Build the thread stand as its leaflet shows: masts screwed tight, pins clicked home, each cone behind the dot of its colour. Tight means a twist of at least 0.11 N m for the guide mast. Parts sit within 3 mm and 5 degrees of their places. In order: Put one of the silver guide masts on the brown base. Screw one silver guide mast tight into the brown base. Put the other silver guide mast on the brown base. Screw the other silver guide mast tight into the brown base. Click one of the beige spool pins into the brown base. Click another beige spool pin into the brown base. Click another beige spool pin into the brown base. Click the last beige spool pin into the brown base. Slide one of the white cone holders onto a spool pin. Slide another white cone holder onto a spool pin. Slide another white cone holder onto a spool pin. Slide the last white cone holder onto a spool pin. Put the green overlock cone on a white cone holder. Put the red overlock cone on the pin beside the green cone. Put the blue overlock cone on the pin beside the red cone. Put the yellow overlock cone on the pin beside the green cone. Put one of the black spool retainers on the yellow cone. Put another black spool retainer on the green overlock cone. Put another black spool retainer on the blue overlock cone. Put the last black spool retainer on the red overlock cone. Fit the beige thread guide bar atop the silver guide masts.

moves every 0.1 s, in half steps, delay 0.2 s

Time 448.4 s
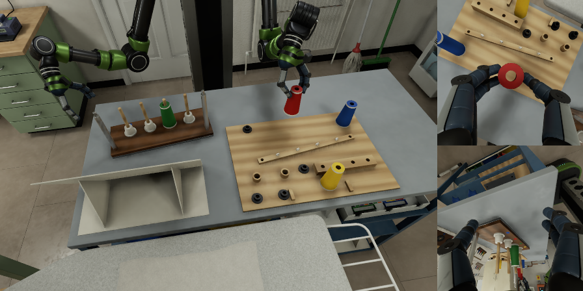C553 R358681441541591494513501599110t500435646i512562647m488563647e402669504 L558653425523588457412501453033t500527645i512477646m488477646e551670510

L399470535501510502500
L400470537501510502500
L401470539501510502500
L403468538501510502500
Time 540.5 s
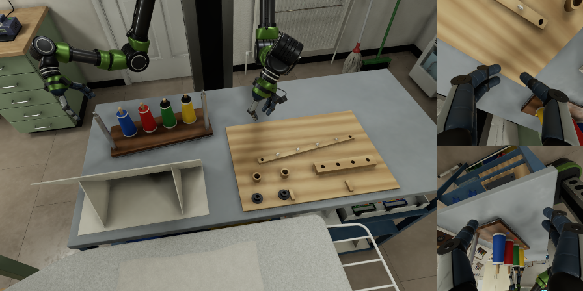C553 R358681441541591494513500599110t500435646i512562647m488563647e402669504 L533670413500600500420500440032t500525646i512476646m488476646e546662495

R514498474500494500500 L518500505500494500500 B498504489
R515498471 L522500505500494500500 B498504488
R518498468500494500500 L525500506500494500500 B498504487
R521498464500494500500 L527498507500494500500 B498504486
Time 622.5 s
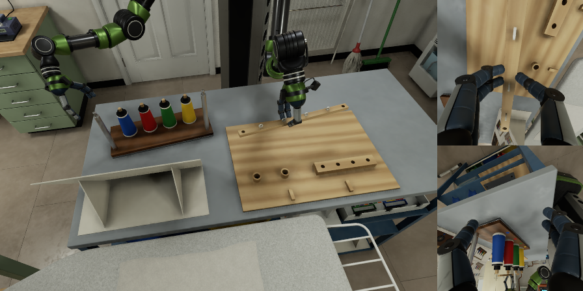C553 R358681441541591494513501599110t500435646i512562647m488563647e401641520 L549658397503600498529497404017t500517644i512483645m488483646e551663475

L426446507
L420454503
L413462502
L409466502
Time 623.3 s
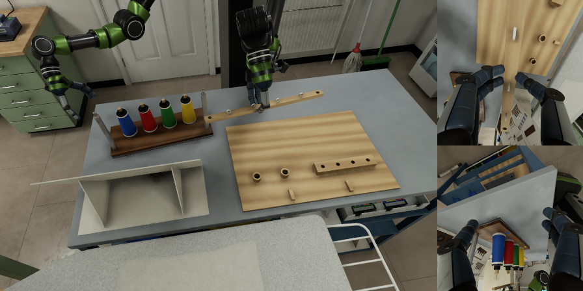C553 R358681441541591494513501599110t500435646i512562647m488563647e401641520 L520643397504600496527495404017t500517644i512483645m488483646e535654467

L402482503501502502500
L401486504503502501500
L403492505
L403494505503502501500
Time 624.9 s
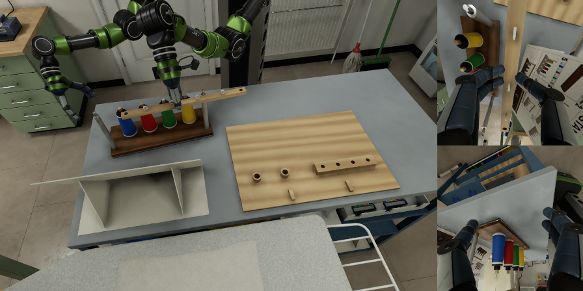C553 R358681442542591494513501599110t500435646i512562647m488563647e401641520 L460639398503600501526500403017t500517644i512483645m488483646e503631467

L445500510501500502500
L449500508
L451498507501500502500
L454498506
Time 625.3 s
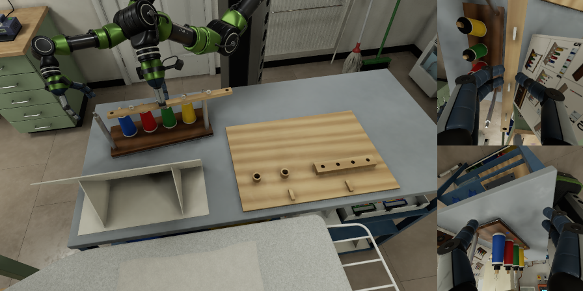C553 R358681441542591494513501599110t500435646i512562647m488563647e401641520 L451639399502600502525501403017t500517644i512483645m488483646e498626468

L457498507
L461498507501500502500
L464496508
L468496508
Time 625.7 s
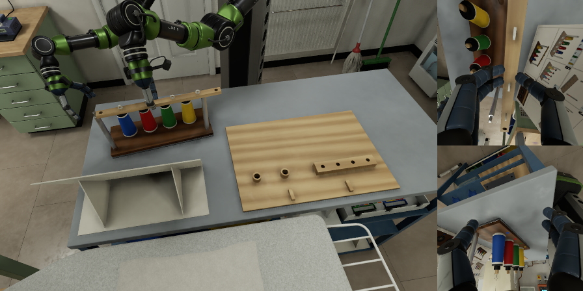C553 R358681441542591494513501599110t500435646i512562647m488563647e401641520 L441639400502600502525502403017t500517644i512483645m488483646e494620468

L471496509
L475498507
L485498505500500500500
hold
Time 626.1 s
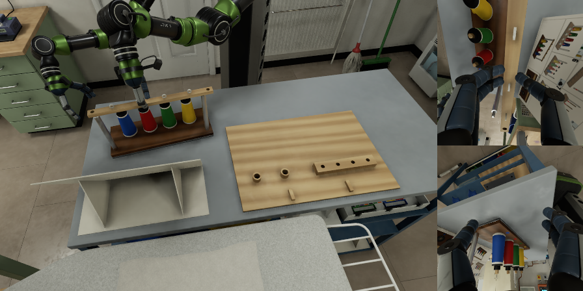C553 R358681441542591494513501599110t500435646i512562647m488563647e401641520 L436639401501600503525502403017t500517644i512483645m488483646e491616469

L501498502
hold
hold
hold
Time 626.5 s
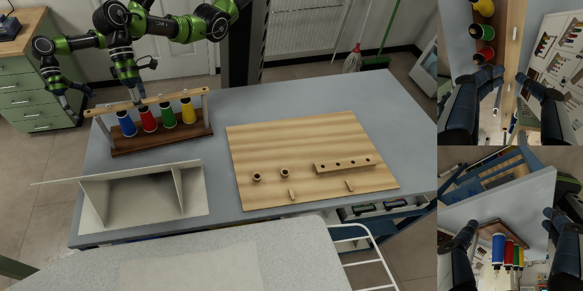C553 R358681441542591494513501599110t500435646i512562647m488563647e401641520 L434639401502600503525502403017t500517644i512483645m488483646e491615469

hold
hold
L507498501
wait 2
L505496502
hold
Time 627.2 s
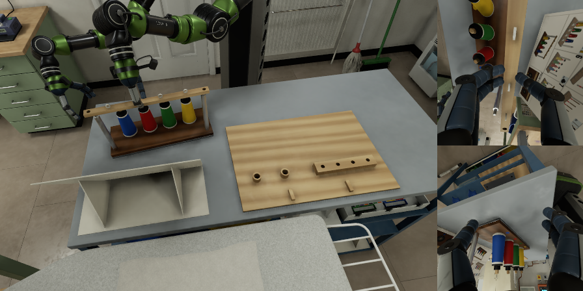C553 R358681441542591494513501599110t500435646i512562647m488563647e401641520 L435639401502600503525502403017t500517644i512483645m488483646e491615469

hold
L502500505
L502500510
L500502515502500499500
L500504520
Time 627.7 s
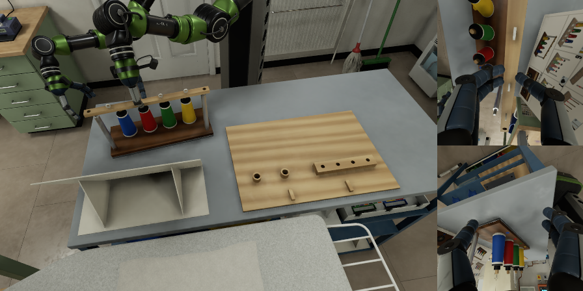C553 R358681441542591494513501599110t500435646i512562647m488563647e401641520 L435639401502600503525502403017t500517644i512483645m488483646e491615469

L499506522
L498508525
L496506526
L496506526
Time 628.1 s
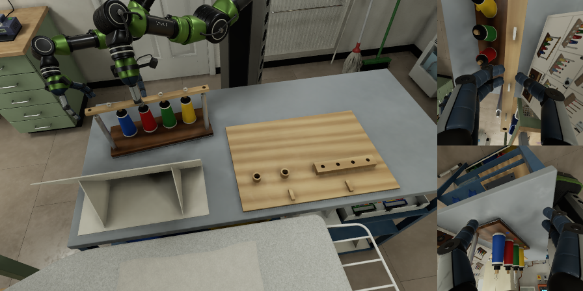C553 R358681442542591494513501599110t500435646i512562647m488563647e401641520 L434641405502600503525503403017t500517644i512483645m488483646e490617471

L497508523499500498500
L499510518
L502510514
L502508510
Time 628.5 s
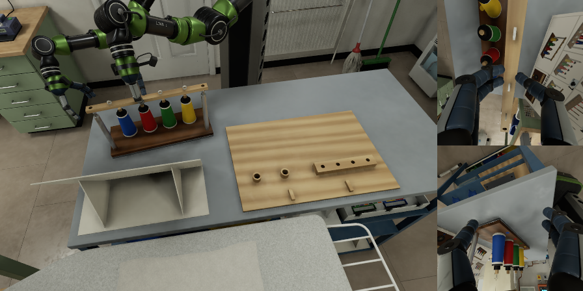C553 R358681442542591494513501599110t500435646i512562647m488563647e401641520 L433642408503600503525502403017t500517644i512483645m488483646e490620473

hold
hold
L503498503
hold
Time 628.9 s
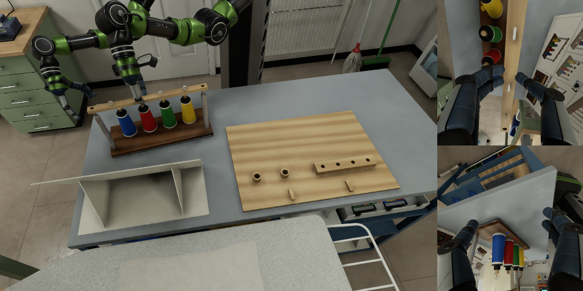C553 R358681441542591494513501599110t500435646i512562647m488563647e401641520 L433643409503600503525502403017t500517644i512483645m488483646e490621474

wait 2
L503500501
L503502501
L503504501
L503504501
L503506503
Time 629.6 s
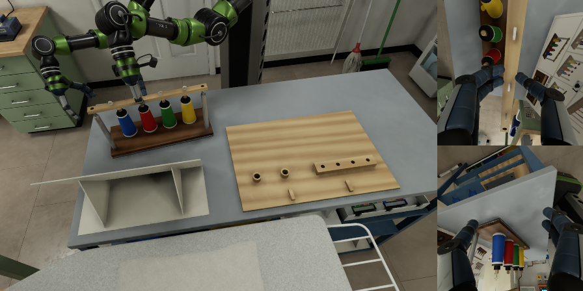C553 R358681441542591494513501599110t500435646i512562647m488563647e401641520 L433644409503600503525502403017t500517644i512483645m488483646e490621474

L505506502
L505506502
L503504503
L503504501
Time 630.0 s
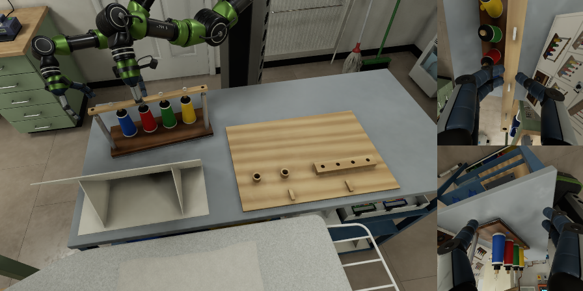C553 R358681442542591494513501599110t500435646i512562647m488563647e401641520 L433645409503600503525502403017t500517644i512483645m488483646e490622474

L503504501
L503504501
hold
Li500512495
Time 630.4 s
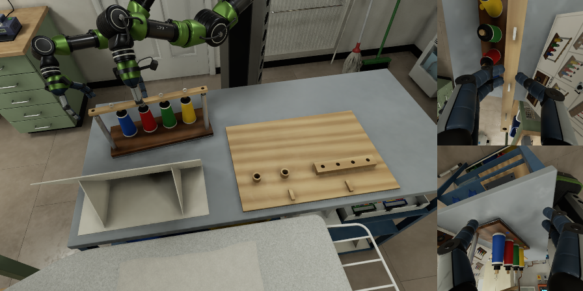C553 R358681442542591494513501599110t500435646i512562647m488563647e401641520 L433646409503600503525502403017t500517644i512483645m488483646e490622474

hold
hold
L505500502
L505504502
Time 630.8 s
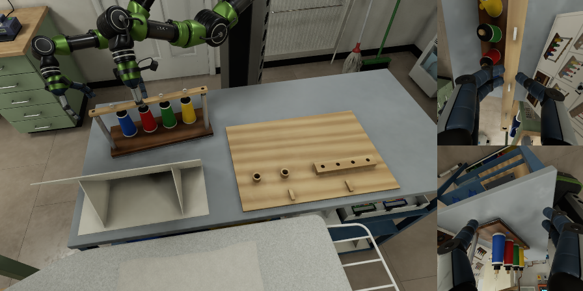C553 R358681441542591494513501599110t500435646i512562647m488563647e401641520 L433647409503600503525502403017t500517644i512483645m488483646e490622474

L505506502
L503506501
L503506501
L503506503
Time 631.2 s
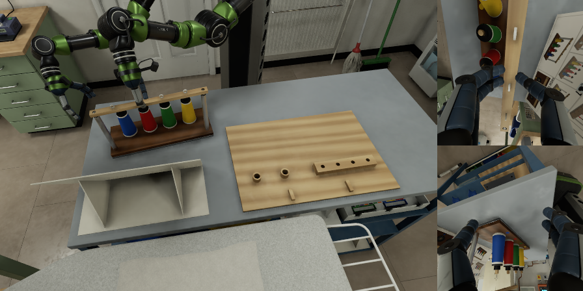C553 R358681441542591494513501599110t500435646i512562647m488563647e401641520 L433648409503600503525502403017t500517644i512484645m488483646e491623474

L503504503
L503502503
hold
L503500503
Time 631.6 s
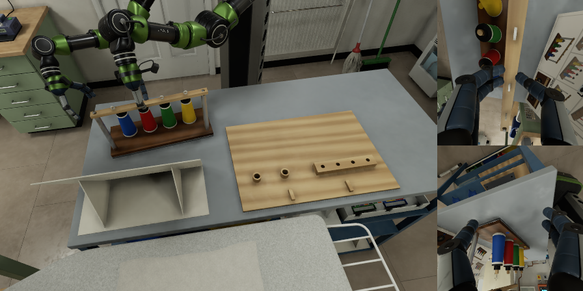C553 R358681441542591494513501599110t500435646i512562647m488563647e401641520 L433649409503600503525502403017t500517644i512484645m488483646e491623474

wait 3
Lt500489496i500511496
Lt500494498i500505498m500505498
Lt500499500i500501500m500501500
Lt500501500i500498500m500498500
Lt500503500i500497500m500497500
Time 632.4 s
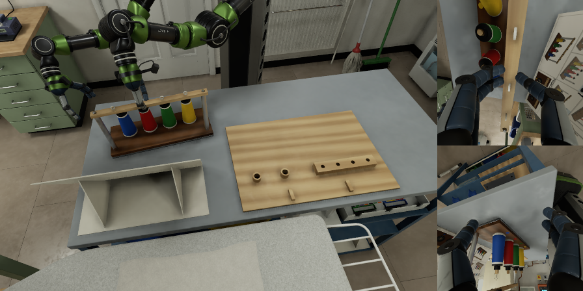C553 R358681442542591494513501599110t500435646i512562647m488563647e401641520 L433649409503600503525502403017t500518644i512483645m488483646e491623474

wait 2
Lt500501500i500499500m500498500
Lt500502501i500498501m500498501
Lt500507501i500494501m500493501
L503496501i500494501
L503492501t500508500i500492500m500492500
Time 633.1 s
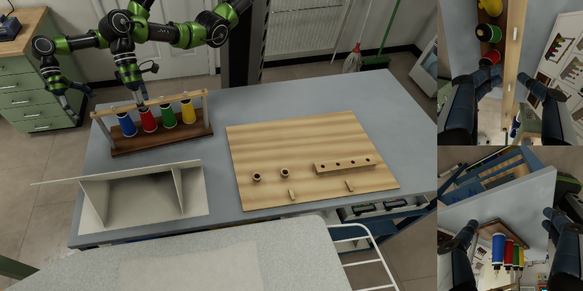C553 R358681442542591494513501599110t500435646i512562647m488563647e401641520 L433649409503600503525502403026t500522645i512479646m488479646e491623474

L503482501i500494500
L503470501t500505500i500494500m500495500
L504460500
L504452500t500504500i500496500m500496500
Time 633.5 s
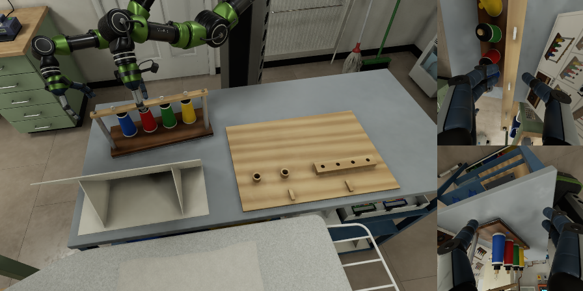C553 R358681441542591494513501599110t500435646i512562647m488563647e401641520 L432647409503600503525502403043t500531645i512470646m488470647e490622474

L507450501i500497500
L505456502
L505472502
hold
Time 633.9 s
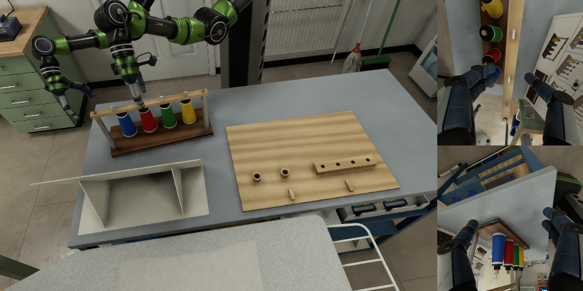C553 R358681442542591494513501599110t500435646i512562647m488563647e401641520 L433639409503600503525502403050t500534645i512467646m488467647e489619473

hold
hold
L507494515496502502500t500502500i500498500m500498500
L509488529492506502500t500503500i500496500m500497500
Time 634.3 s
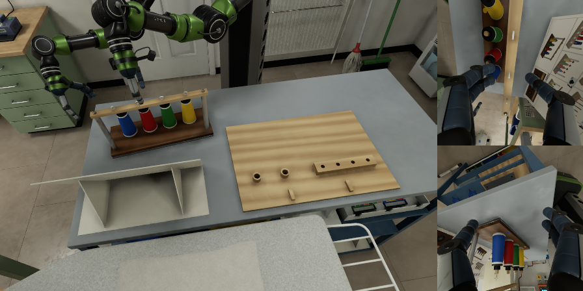C553 R358681441542591494513501599110t500435646i512562647m488563647e401641520 L433638409503600503525502403051t500535645i512467646m488467647e489618473

L510484546487508501500t500503500i500497500m500497500
L513482558483510501500t500504500i500496500m500496500
L520482568478512499500m500496500
L527484578476514500500t500504500i500496500m500496500
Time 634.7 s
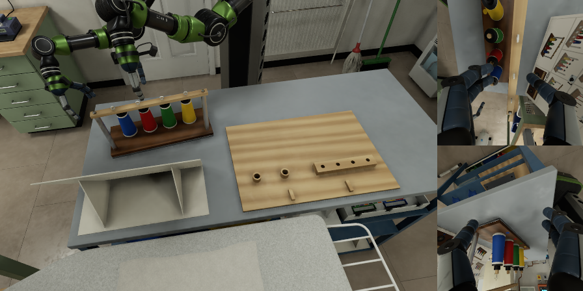C553 R358681441542591494513501599110t500435646i512562647m488563647e401641520 L434636414502600497522497402057t500538645i512463646m488464647e489625477

L537486586473516499500t500504500i500496500m500496500
L547490593472520497500t500504500i500496500m500496500
L554494599470522496500t500505500i500495500m500495500
L555498602470522496500
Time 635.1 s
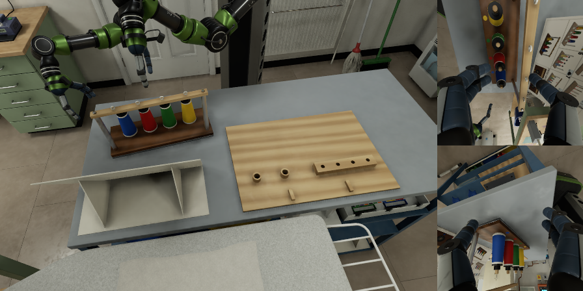C553 R358681442542591494513501599110t500435646i512562647m488563647e401641520 L438634427501598481513482403066t500542645i512459646m488459647e492639488

L559502605470520496500t500505500i500494500m500494500
L560504602472520497500i500496500m500496500
L557508595475518498500t500505500i500495500m500495500
L552510584479516498500
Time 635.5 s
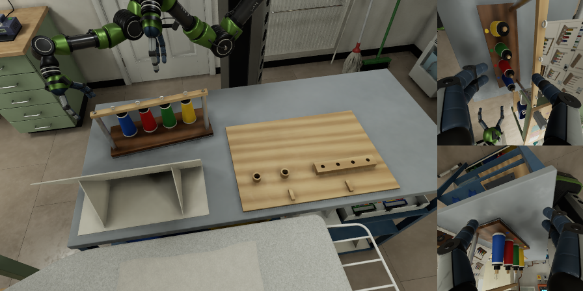C553 R358681442542591494513501599110t500435646i512562647m488563647e401641520 L447633444499593465500465407077t500548645i512454646m488453647e499653502

L543510575482514499500t500504500i500496500m500496500
L538510564485512500500t500503500i500496500m500496500
L529508555487510501500t500503500
L524506544491508500500
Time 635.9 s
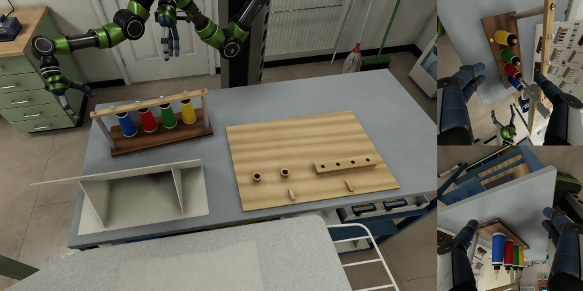C553 R358681442542591494513501599110t500435646i512562647m488563647e401641520 L455635457495589454492454412086t500552645i512449646m488449647e508663512

L518502529
L511500515497502499500i500499500
hold
hold
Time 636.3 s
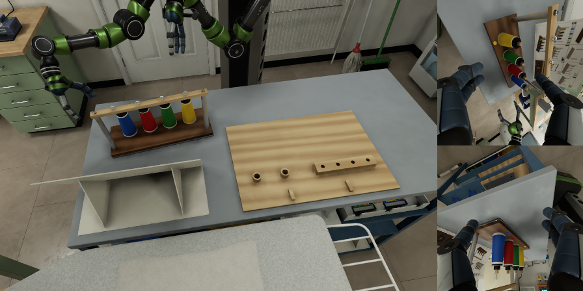C553 R358681442542591494513501599110t500435646i512562647m488563647e401641520 L457636462494587451489450414089t500554645i512448646m488448647e512666517

hold
hold
hold
hold
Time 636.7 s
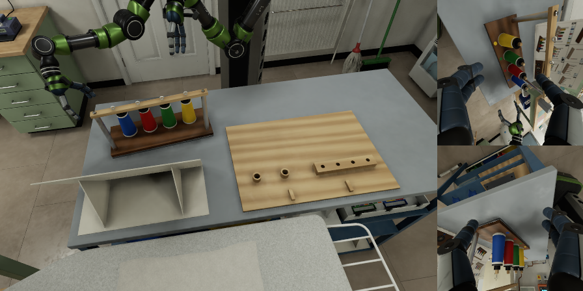C553 R358681441542591494513501599110t500435646i512562647m488563647e401641520 L457636462494587451489450414089t500554645i512447646m488448647e512666517

hold
hold
hold
hold
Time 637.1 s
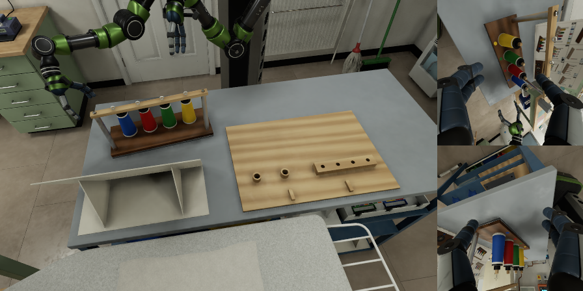C553 R358681442542591494513501599110t500435646i512562647m488563647e401641520 L457636462494587451489450414089t500554645i512447646m488448647e512666517

done
